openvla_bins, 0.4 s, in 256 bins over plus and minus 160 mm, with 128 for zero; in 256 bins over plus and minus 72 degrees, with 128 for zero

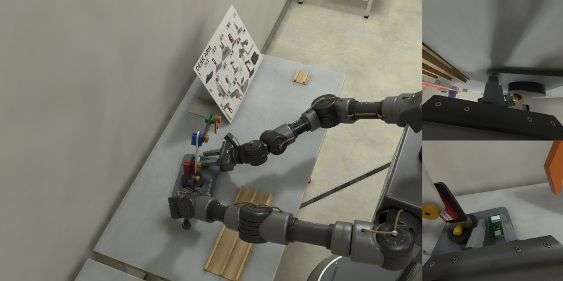R -22 69 1993, -88 11 46, 22 -77 60, 34. L -15 205 1922, 42 -6 90, -83 -43 36, 0. Base. Camera 1657, -3 -62 -78

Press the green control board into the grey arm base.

151 167 89 129 123 130 0 128 128 128 128 128 128 2 128 128 128
